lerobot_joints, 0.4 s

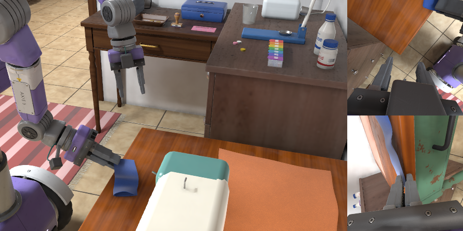R joints -2 74 -10 113 -5 -68 -103, 539 -98 769, 87 16 -47, -46 -8 -88, 9. L joints -9 48 0 96 -29 32 -33, 532 72 897, 18 -10 -98, -90 -43 -12, 50. Torso joints 238. Camera 872 -837 1390, -20 84 -51, 97 25 3
{"right_j1.pos": -1.5, "right_j2.pos": 74.2, "right_j3.pos": -9.6, "right_j4.pos": 113.5, "right_j5.pos": -5.0, "right_j6.pos": -68.1, "right_j7.pos": -102.9, "right_grip.pos": 9, "left_j1.pos": -9.4, "left_j2.pos": 47.7, "left_j3.pos": -0.5, "left_j4.pos": 95.7, "left_j5.pos": -29.3, "left_j6.pos": 31.6, "left_j7.pos": -33.4, "left_grip.pos": 53, "t1.pos": 238.0}

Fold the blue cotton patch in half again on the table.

{"right_j1.pos": -0.8, "right_j2.pos": 73.4, "right_j3.pos": -8.7, "right_j4.pos": 113.6, "right_j5.pos": -5.2, "right_j6.pos": -67.5, "right_j7.pos": -101.3, "right_grip.pos": 0, "left_j1.pos": -9.4, "left_j2.pos": 47.8, "left_j3.pos": -0.5, "left_j4.pos": 95.6, "left_j5.pos": -29.3, "left_j6.pos": 31.7, "left_j7.pos": -33.4, "left_grip.pos": 53, "t1.pos": 237.9}
